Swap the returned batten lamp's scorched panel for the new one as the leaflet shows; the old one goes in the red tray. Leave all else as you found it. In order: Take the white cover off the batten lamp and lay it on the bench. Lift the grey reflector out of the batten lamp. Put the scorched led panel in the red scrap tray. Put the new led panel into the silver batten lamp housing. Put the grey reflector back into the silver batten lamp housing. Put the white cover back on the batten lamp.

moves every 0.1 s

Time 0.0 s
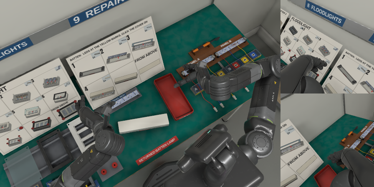C566 R546743378428568515542525587096t515488623i521606624m504606625r487607622l472604602e634732381 L463726342517558580598495482096t515512623i521394624m504394625r487393622l472396602e432744257

R501499499 L501499499
B498500495
B493500482
B485501466
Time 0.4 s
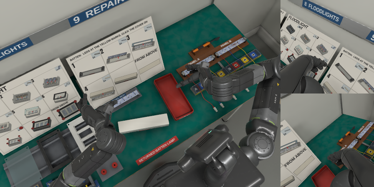C566 R550743378429568518545525586096t515488623i521606624m504606625r487607622l472604602e637732378 L466727345520558579598495478096t515512623i521394624m504394625r487393622l472396602e432744259

B478502450
B474502440
B471502433
B471502432
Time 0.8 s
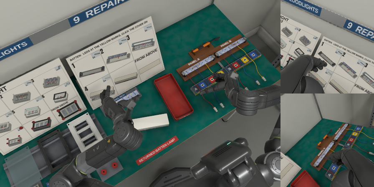C566 R578742368433568530560525576096t515488623i521606624m504606625r487607622l472604602e661732355 L489726351534558574592495461096t515512623i521394624m504394625r487393622l472396602e439744273

B473502436
B477502444
B482502457
B489501474
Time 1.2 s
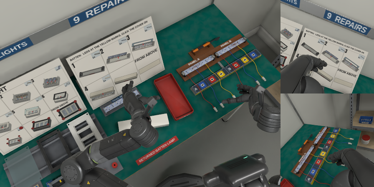C566 R598743356438568540570525566096t515488623i521606624m504606625r487607622l472604602e680732329 L507726353545558568585495448096t515512623i521394624m504394625r487393622l472396602e447744285

hold
hold
R499500502
hold
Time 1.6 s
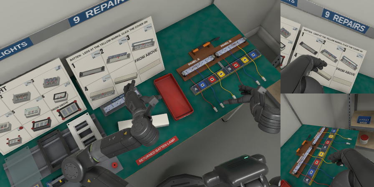C566 R598743357439568540571525566096t515488623i521606624m504606625r487607622l472604602e681732326 L508727354546558568585495447096t515512623i521394624m504394625r487393622l472396602e448744286

hold
hold
hold
hold
hold
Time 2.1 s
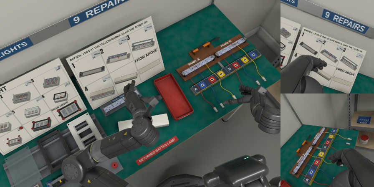C566 R598743357439568541571525566096t515488623i521606624m504606625r487607622l472604602e681732326 L508726354546558568585495447096t515512623i521394624m504394625r487393622l472396602e448744286

Lm500503500
Li498500500m500520498r500513502l500503502
Li496500500m500547483r501546492l502524507
Li495500500m502554459r502560468l506556494
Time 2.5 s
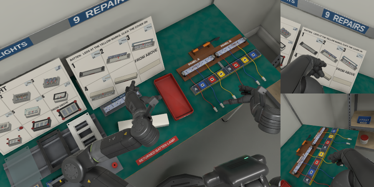C566 R598743357439568541571525566096t515488623i521606624m504606625r487607622l472604602e681732326 L508726354546558568585495447084t515512623i518395624m504433615r488429618l473414609e448744286

Lm502537455r502547450l507559464
Li498500500m502513470r502518458l504535454
Lr501503478l501506469
Lm500500496l500499487
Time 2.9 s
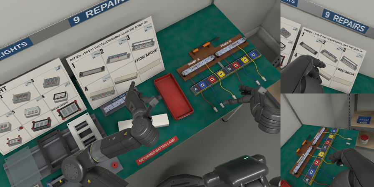C566 R598743357439568541571525566096t515488623i521606624m504606625r487607622l472604602e681732326 L508726354546558568585495447072t515512623i515395624m506456575r490460569l478461563e448744286

Rt500501500i500499500m500499500r500499500l500499500 Lt500499500i500501500r500500497
R488501504501498500500t500506501i500494501m500493500r500493500l500495503e496493504 L497501500500502500500t500494502i500507502r500500498
R472503511502494500500t500511501i500489501m500488500r500488500l500492504e485493512 L491505501500505500500t500489501i500511501l500500499
R454505515503490501500t500510501i500487501m500488500r500488500e472498521 L485510500500508501500t500485501i500514501
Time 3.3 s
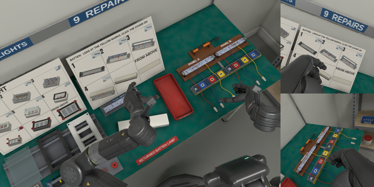C566 R591744359436567538567524570084t515497624i521596626m504597625r488597622l472598606e678730328 L506728354548558566582495444058t515503625i515405626m506456574r490460566l478461560e446745283

R442508512504488501500i500495500m500495500r500495500l501493503e461504527 L481513497500510501500
R439509503505487501500t500505500i500496500m500495500r500496500 L480514493501511501500t500494501i500507501r500500499
R441510492505486501500t500507501m500498500 L481514490501512501500t499500500i499500500r499500500
R447509484505486501500t500501500i500501500m500499500r500499500 L484514486501512501500t500494500i500505500r500500499
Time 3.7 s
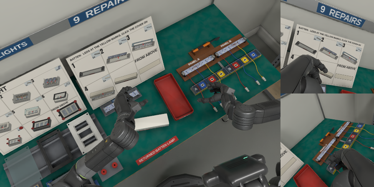C566 R567748360430565530554520582071t515504625i521590626m504591625r488591622l473593608e663732338 L499734351557558558573497432046t515495625i515412626m506456574r490460566l478461560e440748266

R451509479505486501500t500504500i500498500m500499500r500499500 L486514485500512501500t501481499i501517499m500500497r500499498l501499498
R455509477505486501500t500513500i500493500m500496500 L486514486500512501500t502468495i503530495r500500497
R457510476505486501500t500499500i500501500m500499500 L485514488500512501500t500507499i500493499m500500501r500500501l500500501
R458510479505486501500i500502500 L484515490500512501500m500500502l500500501
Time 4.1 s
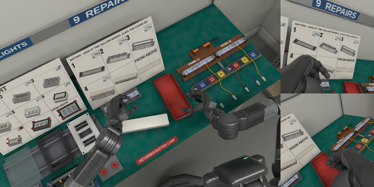C566 R549752351424562520537514592065t515508625i521589626m504589625r488591622l473593608e649734344 L493740346565559548561498421027t516482624i516424625m506456573r490460565l479461559e436743245

R456510483505486502500 L484515491500512501500t499520501i498480501m500500502l500500501
R452513487505486501500 L484518492500512501500i499494500
R450516490505486501500 L484523492501512500500
R448520492505486501500 L484530492501512500500
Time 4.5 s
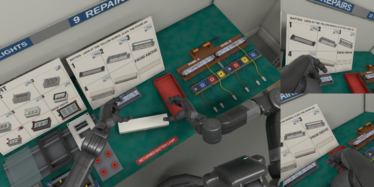C566 R529757346421560510518508598071t515504625i521590626m504590625r488591622l473593608e635738346 L487749343571560537547498412046t515495624i515412625m506456574r490460566l479461559e437732231

R448523492505486501500 L483536492501512501500
R448526492504486501500 L483540492500512502500
R448527492504486501500 L483541492500512502500
R449527493505486502500 L485541492501512501500
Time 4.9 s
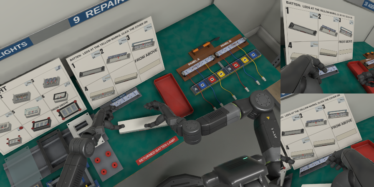C566 R508768342420560498499503600071t515504625i521590626m504590625r488591622l473593608e622745346 L479765339575561525532499405046t515495624i515412625m506456574r490460566l479461559e438729227

R449526492505486502500 L485541492501512501500
R455523493504488501500 L487537492501511501500
R463519494503491501500 L490530493500509501500
R477512497503494501500 L494519496500506501500
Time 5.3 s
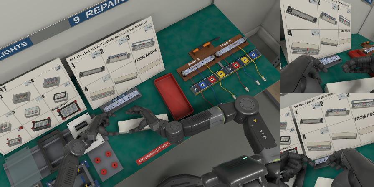C566 R490777339420559488484497599071t515504625i521590626m504590625r488591622l473593608e609750343 L474779336578561515519500402046t515495624i515412625m506456574r490460566l479461559e437733229

R490505499
hold
hold
hold
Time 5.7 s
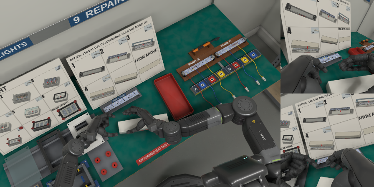C566 R489778339420559488482496598071t515504625i521590626m504590625r488591622l473593608e608752343 L474781336578561514518500402046t515495624i515412625m506456574r490460566l479461559e437734230

L501499499
hold
R502498499
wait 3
R498503499500499495500 L504503500499500505500
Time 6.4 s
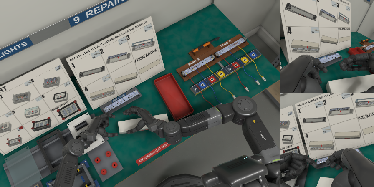C566 R489778339420559488482496598071t515504625i521590626m504590625r488591622l473593608e608751343 L474781336578561514518500402046t515495624i515412625m506456574r490460566l479461559e437734230

R494508499501499489500 L508508500498500509500
R490512498502498484500 L511513501498500514500
R489515498503498482500t500501500i500498500m500497500r500497500l500494501 L513515501498500516500
R490516497502498484500t500503500i500496500m500495500r500495500e475490492 L514516502497500517500
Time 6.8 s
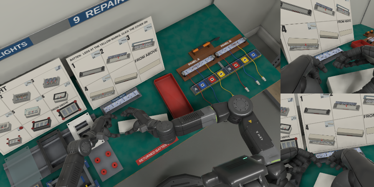C566 R486783339432573487480498598070t515504625i521589626m504589625r488590622l473590608e600745341 L477786336567573512518500402046t515495624i515412625m506456574r490460566l479461559e437735231

R494515498502498488500i500496500m500495500r500495500e481503492 L513516502497500516500t500495500i500504500
R497512499501499494500t500503500i500496500e489509495 L510515502498500513500t500494500i500505500
R500509500t500503500i500498500 L507513501499500509500t501484499i501516499m500500498r500500498l500500498
R501505499 L505511500t500497500i500504500m500500501r500500501l501500500
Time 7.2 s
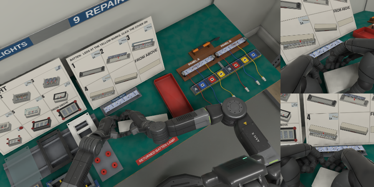C566 R485789339441580488478499598062t515507625i520583626m504585625r488585622l473586609e596747339 L480793337553584510518500402034t515487624i515419625m506456573r490460565l478461559e436739235

Rt500505500i500498500m500498500 L503508499500500502500t500503500i501498500m500500501r500500501
Rt500500499i501502500m500499500 Lt499505501i500494501l500500501
Rt500503500i501499500m500499500 L501502499t500503500
Rt500499500i500501500m500501500 Lt499502500i500499500
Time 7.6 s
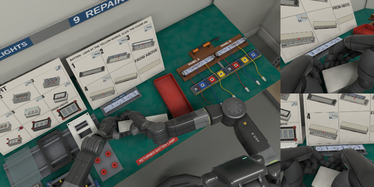C566 R484789338441580488478499598057t515510625i521583626m504584625r488585622l473586609e595747339 L480795337552585510518500402038t516489624i515416626m506456574r490460566l478461559e436739235

R501499499t500503500i500498500m500497500r500497500l500496500 Lt499498500i500502500
Rt500508500i500492500m500491500r500492500l500491500 Lt499495500i500504500
Rt500511500i500488500m500488500r500488500l500489500 Li500505500
Rt500509499i500495499m500498499r500493500l500495500
Rt501524495i500490498m500496498r500498500 Lt499496500i500505500
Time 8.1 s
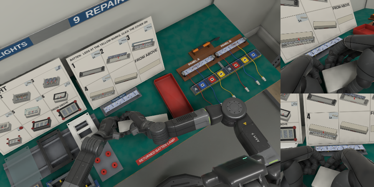C566 R484789338441580488478498598048t515514625i521578626m504577626r488576622l473576609e595747339 L480795337552585510518500402034t516487625i515419626m506456574r490460566l478461559e436739235

Rt503539488i499482496m500492497r500495499l500501500 Li500505500
Rt503540487i499480496m500490498
Rt503541486i499477495m500487497l500498500 Lt499494499i500506499
Ri500476495l500496500 Lt500479496i502522496m500500497r500500497l501500498
Lt502465491i504535490
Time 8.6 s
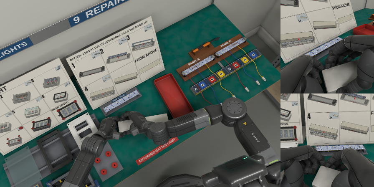C566 R484789338441580488478498597045t515517624i520578625m504578625r487577622l472576609e595747339 L480795337552585510518500402030t516484624i515422625m506456574r490460565l479461559e436739235

Rt503540486i500477495r501494499 Lt502465490i504535489m500500497r500500497l501500497
R501497500t503539487m501488497 Lt501468492i503532491m500500497r500500497
R501496500t502537488i499479495m501489497 Lt501473494i503527493m500500497r500500497l501500498
R501494500t502536489i499479496 Lt501478495i503522495m500500497r500500497l500500498
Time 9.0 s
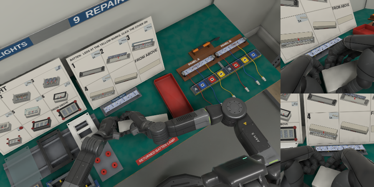C566 R485789338441580488478499597045t516517625i521578625m504577625r488577622l472576609e596747339 L480795337552585510518500402029t516483624i514423625m506456569r490460561l479461556e436739235

R501492499t502535489i500480496 Lt500484497i502517497m500500497r500500497l500500498
R501490499500500499500t502534490i500481496m500490498r500495499 Lt499488498i501513498m500500497l500500498
R501491499500500498500 Lt500492499i501509499
R500490499501500496500 Lt500497500i500503500m500500501r500500501l500500501
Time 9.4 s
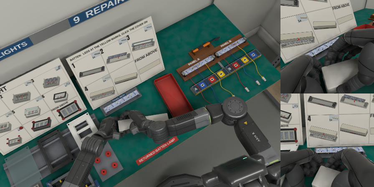C566 R485786338442580488478499597046t516517625i521578625m504577625r487576622l472575609e595745340 L480795337552585510518500402030t516484624i515423625m506456566r490460559l479460553e436739235

R500487499501501496500 Lt501500500i500499500m500500502
R500483499501500495500t500533490l501498500 Lt500501500i500499500
R501480499501500494500 L500499499t500501500i500498500
R501479499502500494500 L497495498t500502500i500498500
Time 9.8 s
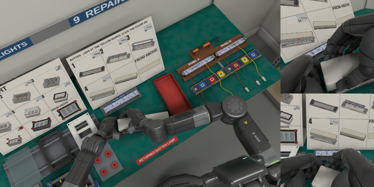C566 R484781338447584489478499597046t516517624i521578625m504577625r487576622l473575609e593740339 L480795337552585510518500402033t517486624i516421625m506456568r490460560l479460555e436739235

R500481499502500495500t500534490 L492490496500500499500t500506500i500494500m500500501r500500501l500500501
R501488499501500497500 L484482494501500496500t499507500i500492500m500500504r500500502l500500502
R501494499 L479476493501500492500i500495500m500500505l500500503
L476473493502500490500t499502500m500500504r500500502
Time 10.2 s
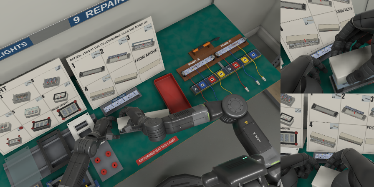C566 R484776338451587490478498597046t516517624i521578625m504577625r487576622l473575609e591735338 L475790335556582510518500402043t516492624i515413625m506456571r490460562l478461557e437735231

L479475494502500490500m500500503r500500502
L487484496502500493500r500500502l501500502
Lr500500502
L501498499500500499500
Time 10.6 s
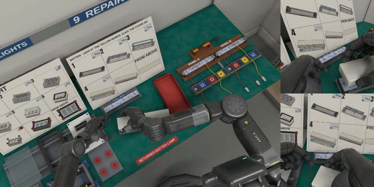C566 R484776338451587490478498597046t516517624i521578625m504577625r487576622l473575609e591735338 L469783334564576512518500402043t515493624i515413625m506456574r490460564l479461559e438731228

Rt499535489 Lr500500502
hold
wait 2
L502498499
hold
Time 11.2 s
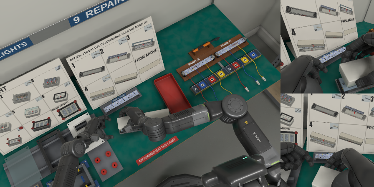C566 R484776338451587490478498597046t516517624i521578625m504577625r487576622l473575609e591735338 L469783334564576512518500402043t515493624i515413625m506456574r490460566l479461559e438731228

hold
L502498500
hold
hold
R505500488500498501500 L500494497500502497500
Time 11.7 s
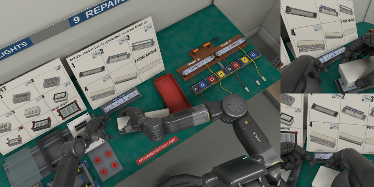C566 R484776338451586490478498597046t516517624i521578625m504577625r487576622l473575609e591735338 L469782334564576512518500402043t515493624i515413625m506456574r490460566l479461559e438731228

R508501476499495502500 L499489495501504494500
R511503465499493504500 L498483493501507491500
R512503460499492505500 L498480492501508489500
R513504457499491505500 L499481493501508489500
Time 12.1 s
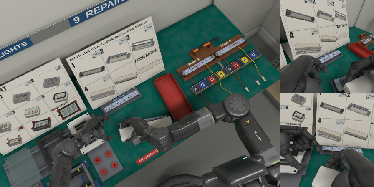C566 R488778324447583484468498595046t516517624i521578625m504577625r487576622l473575609e594737339 L468776331574567506509499400043t515493624i515413625m506456574r490460566l479461559e438731227

R513504458498491504500 L499484494501506491500
R512508463498492504500 L500490496501504495500
R509513471499494503500e501517499
R506519483e501526498 L501498500
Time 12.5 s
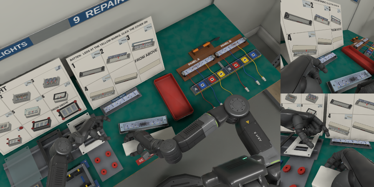C566 R492782311445580478460498591046t516517624i521578625m504577625r487576622l473575609e596742340 L468773330579562503504500400043t515493624i515413625m506456574r490460566l479461559e438732228

R503522492t498535490e501532496
R501522498e501529496
R501517499e501525496
R501512499e501521496
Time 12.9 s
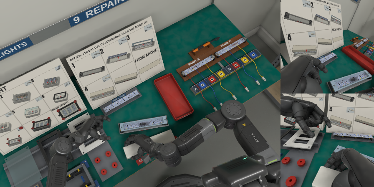C566 R492790310445580477459498591046t514516624i521577625m504577625r487577622l472575609e597753339 L468773330579562503504500400043t515493624i515413625m506456574r490460566l479461559e438732228

R501507499500500501500t499527494i500486498m501493499r501496499l501499500e501517497
R501503500t500509499i500495500m500497500r500499500l500499500e501509498
Rt500499500i500501500m500501500r500501500l500501500e500504499
Ri500502500
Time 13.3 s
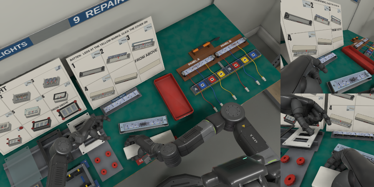C566 R492792310444580477459498591049t515514625i521579625m504578626r487577622l472576609e598758338 L468773330579562503504500400043t515493624i515413625m506456574r490460566l479461559e438732228

Rt500499500i500502500m500502500r500502500l500502500
Rt500499500i500502500m500503500r500503500l500503500
Rt500494500i500505500m500506500r500506500l500507500
Rt500492500i500509500m500508500r500508500l501508500
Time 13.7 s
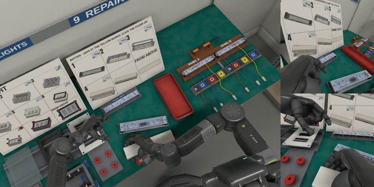C566 R492792310444580477459498591058t515510625i521583625m504583625r487582622l472582609e598758338 L468773330579562503504500400043t515493624i515413625m506456574r490460566l479461559e438732228

Rt500494500i500506500m500505500
Rt500498500i500501500
R501497499
R501490499l500501500
